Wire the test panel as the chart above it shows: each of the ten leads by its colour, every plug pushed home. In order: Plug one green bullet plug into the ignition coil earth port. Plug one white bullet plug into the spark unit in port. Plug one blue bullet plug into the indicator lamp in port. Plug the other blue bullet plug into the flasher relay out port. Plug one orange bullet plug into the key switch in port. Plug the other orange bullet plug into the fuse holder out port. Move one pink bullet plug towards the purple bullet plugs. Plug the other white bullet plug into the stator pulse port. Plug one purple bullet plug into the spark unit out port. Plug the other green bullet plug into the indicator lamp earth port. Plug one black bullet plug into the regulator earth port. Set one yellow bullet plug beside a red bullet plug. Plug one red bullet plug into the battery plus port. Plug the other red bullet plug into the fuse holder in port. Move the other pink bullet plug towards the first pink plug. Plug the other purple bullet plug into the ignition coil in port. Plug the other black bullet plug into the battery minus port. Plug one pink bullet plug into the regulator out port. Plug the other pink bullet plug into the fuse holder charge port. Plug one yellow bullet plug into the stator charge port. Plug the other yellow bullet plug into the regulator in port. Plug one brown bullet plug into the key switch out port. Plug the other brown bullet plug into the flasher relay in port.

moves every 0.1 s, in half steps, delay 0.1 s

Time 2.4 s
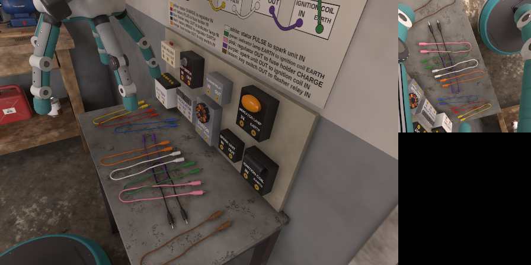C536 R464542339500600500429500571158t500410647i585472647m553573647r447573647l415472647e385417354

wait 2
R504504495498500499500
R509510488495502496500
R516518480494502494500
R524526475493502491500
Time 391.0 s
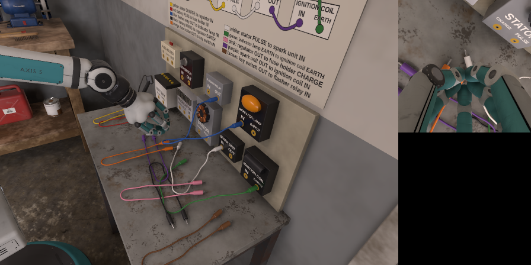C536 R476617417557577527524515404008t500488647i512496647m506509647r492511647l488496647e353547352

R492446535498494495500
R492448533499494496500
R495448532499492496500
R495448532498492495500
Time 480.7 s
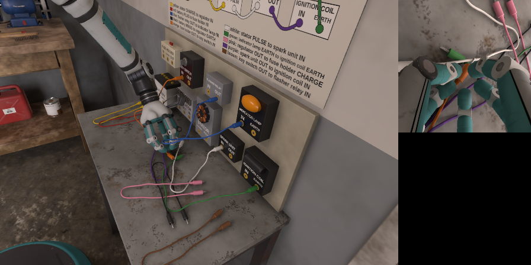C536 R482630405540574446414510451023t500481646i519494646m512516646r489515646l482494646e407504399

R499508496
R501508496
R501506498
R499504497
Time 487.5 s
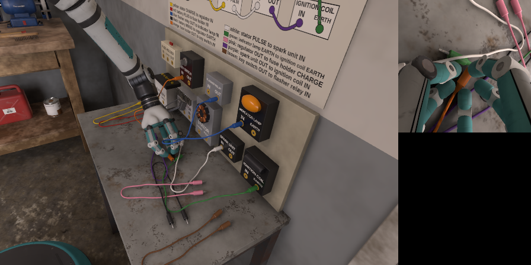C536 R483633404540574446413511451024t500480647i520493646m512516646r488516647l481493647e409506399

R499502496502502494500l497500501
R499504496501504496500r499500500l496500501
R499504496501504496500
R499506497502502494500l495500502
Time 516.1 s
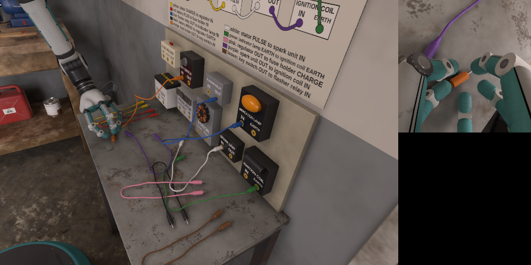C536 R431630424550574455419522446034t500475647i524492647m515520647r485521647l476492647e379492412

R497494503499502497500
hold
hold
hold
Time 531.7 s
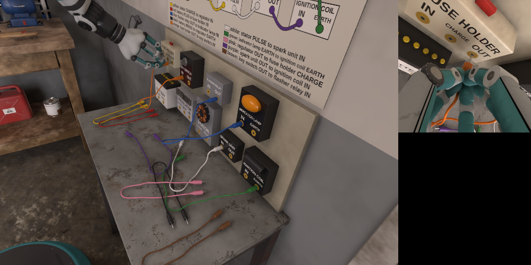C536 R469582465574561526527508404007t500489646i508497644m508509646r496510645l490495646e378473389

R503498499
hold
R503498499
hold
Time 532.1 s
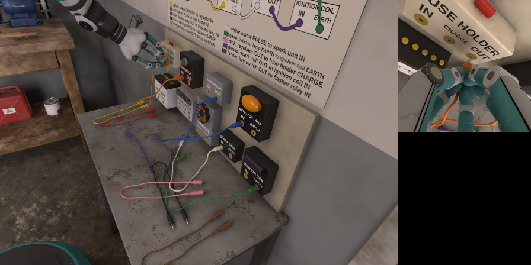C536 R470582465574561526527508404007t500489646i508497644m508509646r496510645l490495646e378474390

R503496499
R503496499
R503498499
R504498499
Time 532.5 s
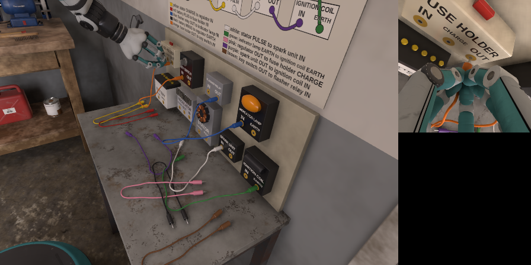C536 R470582465574561526527508404007t500489646i508497644m507509646r496510645l490495646e378474390

R504498499
R499498497
hold
hold
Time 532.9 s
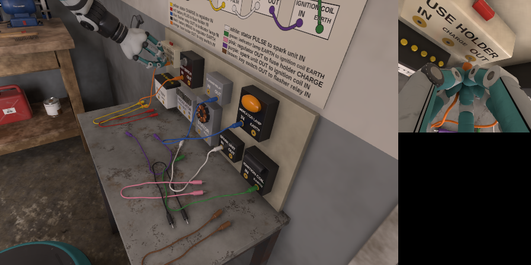C536 R470582465574561526527508404007t500489646i508497644m508509646r496510645l490495646e379474390

hold
hold
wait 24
R501498496
R503500497
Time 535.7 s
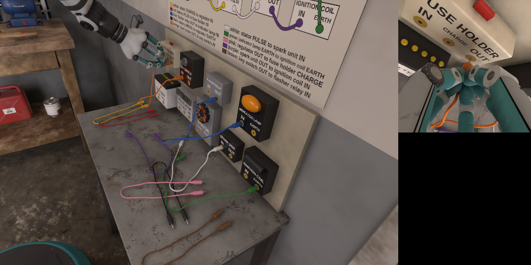C536 R470582465574561526527508404007t500489646i508497644m508509646r496510645l490495646e379474390

R504500499
R506498500
R508498501
R508498503
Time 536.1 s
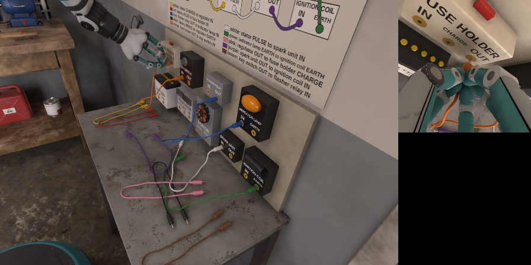C536 R471583465574562526527508404007t500489646i508497644m507509646r496510645l490495646e379474390

R506498502
R508498503
R510500502
R512500502
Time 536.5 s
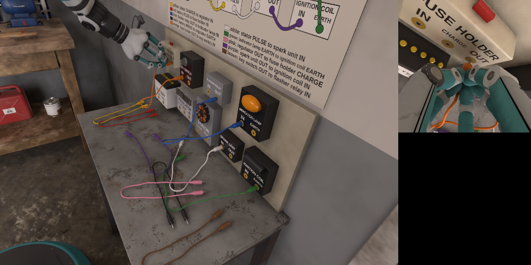C536 R471583466574562526527508404007t500489646i508498644m507509646r496510645l490496646e379475390

R513500505
R515500505
R517500506
R518500509501500498500
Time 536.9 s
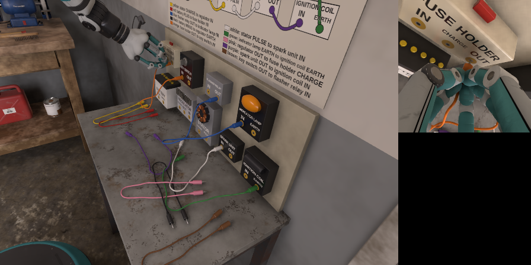C536 R472583466574562526527508404007t500489646i508498644m507509646r495510645l490496646e380475391

hold
hold
hold
hold
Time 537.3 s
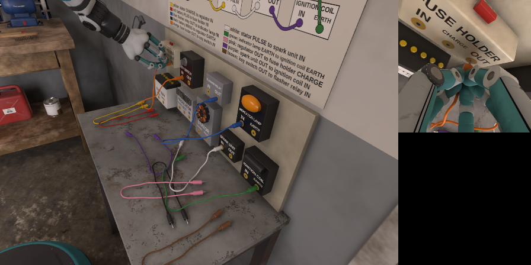C536 R472583466574562526527508404007t500489646i508498644m507509646r495511645l489496646e380475391

hold
hold
hold
hold
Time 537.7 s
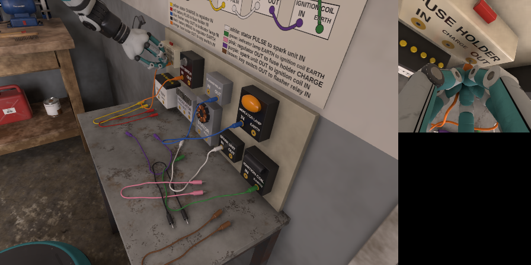C536 R472583466574562526527508404007t500489646i508498644m507509646r495511646l489496646e380475391

hold
hold
hold
hold
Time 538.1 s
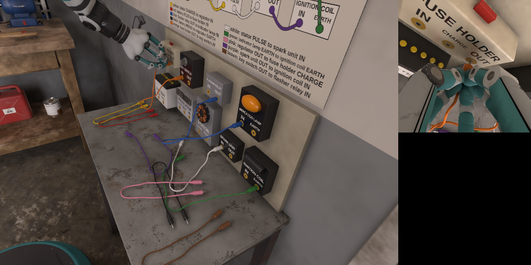C536 R472583466574562526527508404007t500489646i508498644m507509646r495511646l489496646e380475391

hold
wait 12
R517498506
R515498505
R515496505
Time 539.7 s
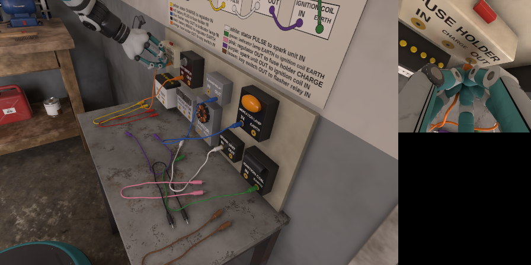C536 R472583466574562526527508404007t500489646i508498644m507509646r495511646l489496646e380475391

R513494505
hold
R514494503
hold
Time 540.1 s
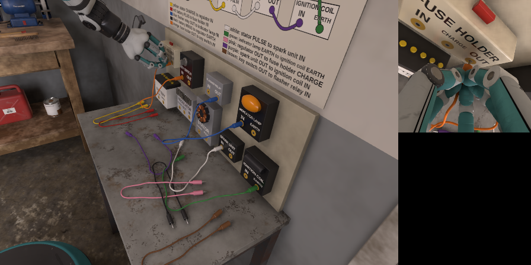C536 R472583466574562526527508404007t500489646i507498644m507509646r495511646l489496646e380475391

Rt500506497i494502497m494493495r504491495l510504495
R511496504t500504497i496501498m496494496r503493496l508503496
hold
Rl508503496
Rt500505498
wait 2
R510498502
R506498500
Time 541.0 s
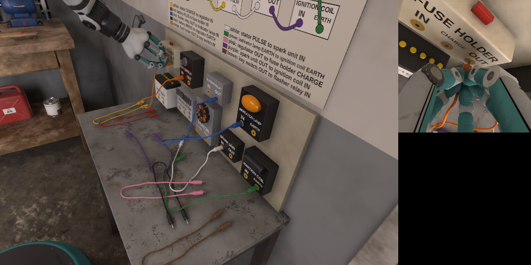C536 R472582466574562526527508404008t500489646i508497645m507510646r494511646l488496646e380475390

R503498499
R499498496
R498500495t500503498i498501499m496496497r502494498l506503497
Rt500499499i503499500m499500499r498499500l500501499
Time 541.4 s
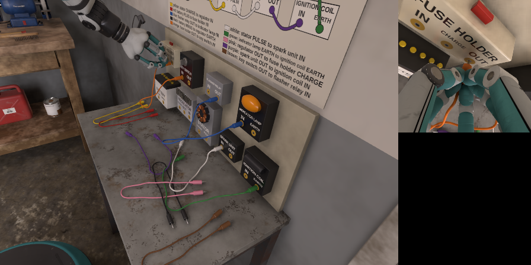C536 R472582466574562526527508404007t500489646i508497645m507509646r495510645l489495646e379474390

R499502496t500495500i507498501m502504500r495503501l495500500
R501504496t500495500i508498501m502504500r494504501l494500500
Rr494504501l494500500
Ri503499501r495502501l495501501
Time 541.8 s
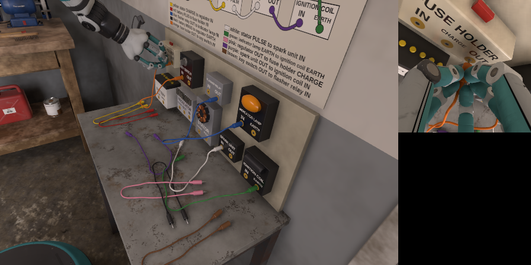C536 R471583466574561526527508404015t500484646i513496645m509512646r493513646l486494646e379474390

R499498497r499501500l499500501
Rt500503500i499500500m499498500r502498500l502500500
Rt500505500i496501500m497496500r503496500l505501500
Rt500505500r503496500l505501500
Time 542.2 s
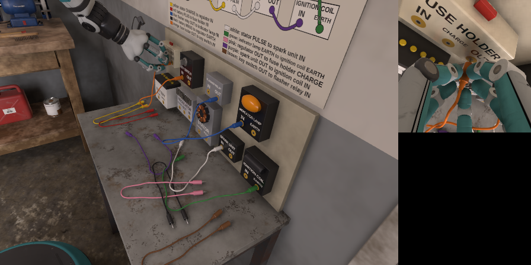C536 R471583466574561526527508404018t500483647i516495646m510513646r489514647l483495647e379475390

Rt500505500i496501500m497496500r503496500l505502500
Rt500505500i495501500m497496500r504495500l505502500
Rt500502500i495502500m497496500r500499499l501500499
Rt500500499i495502500m499499500
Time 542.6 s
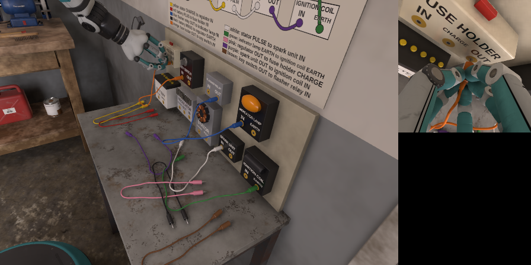C536 R471583466574561526527508404009t500489647i512496647m507510647r492511648l487496648e379475390

Rt500504498i496501498m497496498r504494497l505502498
Rt500507496i492503494m495492494r507490495l511503495
Rt500509496i491503493m494491493r508489494l513504494
hold
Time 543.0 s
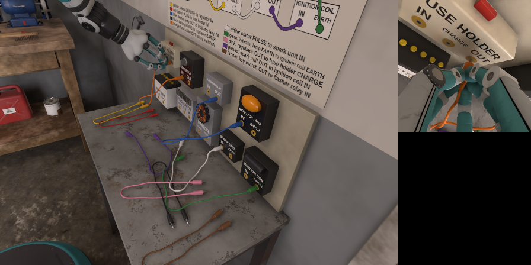C536 R471583466574561526527508404007t500489647i511496647m506509648r492511648l487496648e379475390

Ri490503494m494491494r507490493
Rr507489493
Rm493491494
Rt500509495i489503494m493490493r508488493l512505493
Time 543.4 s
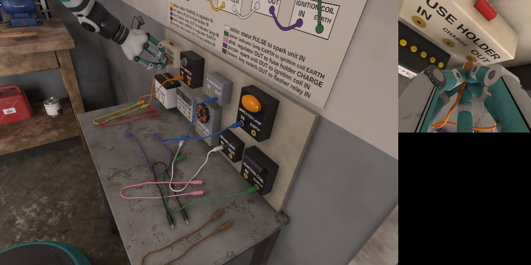C536 R471583466575561526527508404006t500490647i511497647m506508647r493511647l489496647e379475390

Rt500510495i487504493m492489492r509487492l513505492
R503500499t500510494r509487491l514505491
R504500499l514505492
R506500500i487504492
R508502501
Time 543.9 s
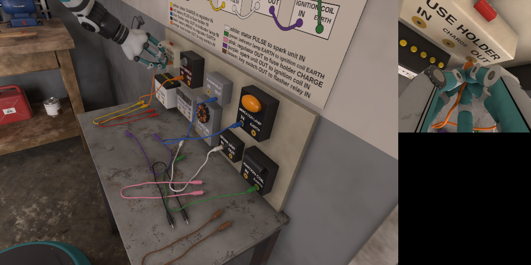C536 R471583466575561526527508404006t500490647i511497647m506509647r493511648l489496647e379475391

R510502502
hold
R510502502
R512502502
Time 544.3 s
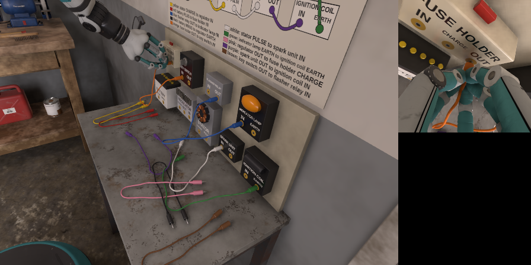C536 R472583466575561526527508404006t500491646i510497646m506509647r494511648l489496647e380475391

R514502503
R511502504
R510502502
R510502502
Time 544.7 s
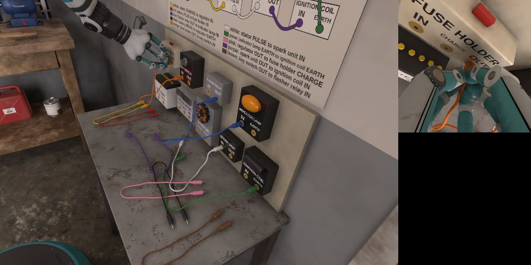C536 R473583467575561526527508404006t500491646i510498646m505509647r494511648l489496647e380476391

hold
hold
R508502501
R504500499
R503500497
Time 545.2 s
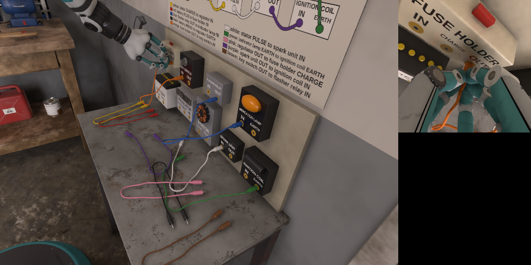C536 R473583467575561526527508404006t500491646i510498646m505509647r494511648l489496647e380476391

R499500496
R498500493
R496500492
R496500492
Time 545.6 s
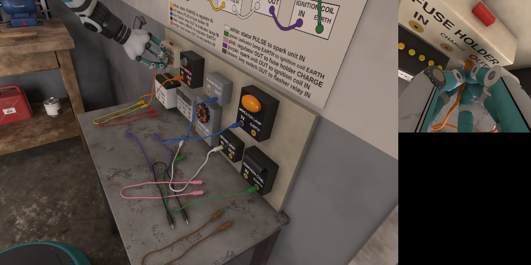C536 R473583467575561526527508404006t500490646i511497646m506508647r494511647l489495647e380475391

R496500492
hold
hold
R496500494t500508495i489503493m493491493r506488492l511505492
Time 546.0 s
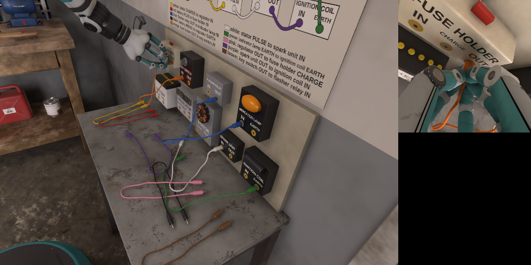C536 R473583466575561527527508404005t500490646i511497646m506508647r495511647l490495647e380475391

R494500494t500504497i493502496m496495496r503492495l507504495
R491498490t500497499i502499499m501502499r498499498l498501498
R489492490t500498500i501499500m502502500r498499499l499501499
R487484489t500494501i505498500m504506501r496502500l495501500
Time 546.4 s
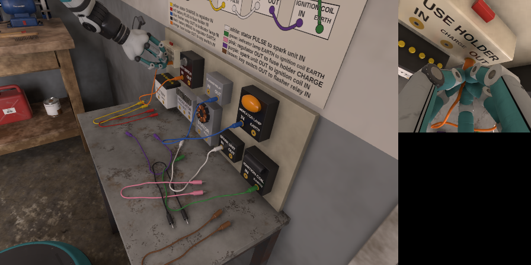C536 R472583465575561526527508404006t500489646i511496646m506508645r494511646l489494646e379475390

R486478491t500496501i503499501m503504501
R483476488t500495500i505498501m504505501r495504500l494500500
R479476482t500499500i502500501m501502501r498502500l497500500
R477476477506506502500t500496500i504499500m502504500r497503500l496499500
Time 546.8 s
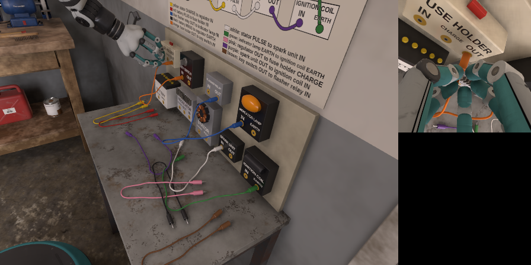C536 R468579464575561526527508404017t500483646i515495647m510513646r490514647l483495646e376472387

R473478473511514506500t500493500i506498500m504506500r497505500l495498500
R477482470514522509500t500490500i509497500m506508500r495507500l492497500
R484486469517526511500t500492500i509497500m505507500r495507500l493497500
R486490469522528510500r497505500l495498500
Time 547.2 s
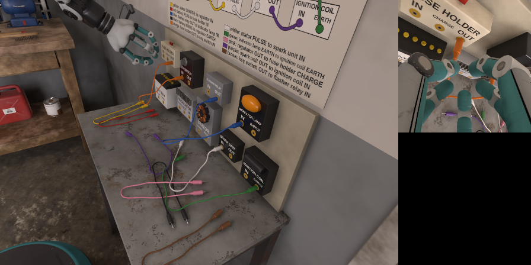C536 R463575458575563523515517403032t500475646i522493647m514519646r486519647l477493646e372468382

R486490467522530510500m502502500
R484490467521530512500
R486490467521528512500
R488490468519528511500
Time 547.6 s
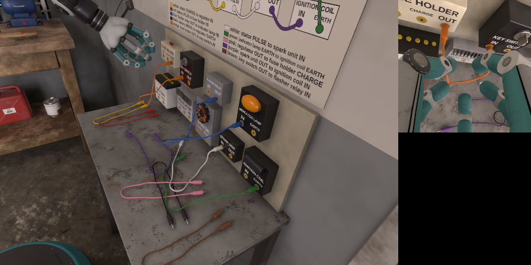C536 R459573451574565517492534406040t500472647i527491647m516522646r484523647l474492646e369465379

R486490467519528511500
R486490469521528512500
R486492469522528510500
R489496471521528507500
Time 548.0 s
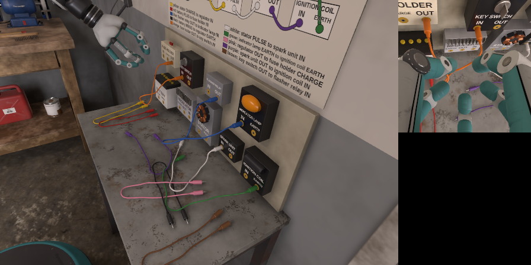C536 R456571445571569512469547417040t500472647i527491647m516522646r484523647l474492646e366463374

R494500470521528507500
R496502471523528506500
R498502471523530506500
R498502471523528506500
